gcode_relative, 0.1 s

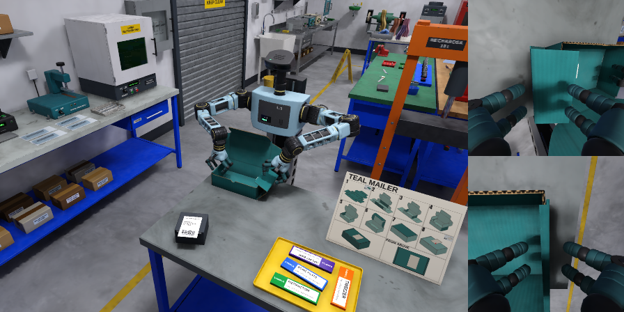R 511 -121 51, 0 0 -100, 3 -100 0, 44, tips 19 -31 114, 19 30 114, -19 30 114, -19 -30 114. L 496 172 107, 1 -41 -91, 4 -91 41, 56, tips 19 36 119, 19 -36 119, -19 -36 119, -19 36 119. Base. Camera 1651 610 950, -75 -42 -51, -50 86 2

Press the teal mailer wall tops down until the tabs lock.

T1 G91 G1 X0.2 Y-0.2 Z-9.4 A0.0 B0.0 C0.0 S44.2
T2 G91 G1 X-0.3 Y2.0 Z-8.3 A-7.2 B-0.4 C0.0 S56.4
